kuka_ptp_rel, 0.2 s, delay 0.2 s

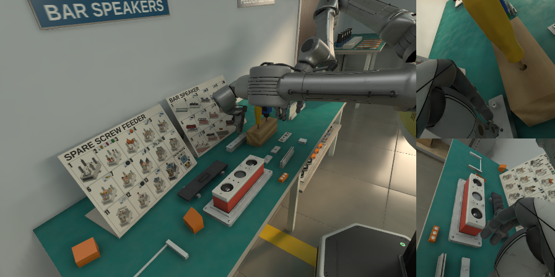R joints 113 61 -121 144 36 -32 81, 455 -39 209, 0 0 -100, 56 83 0, 70, tips 11 7 134, 26 94 135, 7 94 135, -11 44 72. L joints 89 19 -92 64 124 -43 -45, 691 -114 63, -1 0 -100, 1 100 0, 0, tips 17 -40 134, 18 -61 135, 7 -48 75, -11 -45 66. Torso joints 645. Base. Camera 354 772 565, 44 -75 -49, -89 -45 -11

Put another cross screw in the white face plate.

R: PTP_REL {A1 -0.27, A2 -0.11, A3 0.05, A4 -0.10, A5 -0.22, A6 -0.09, A7 0.07}
R: GRIP(70.7)
L: PTP_REL {A1 0.93, A2 3.95, A3 -0.10, A4 3.78, A5 0.75, A6 -0.35, A7 -0.01}
L: GRIP(0.3)
SET_torso({t1 1.2})
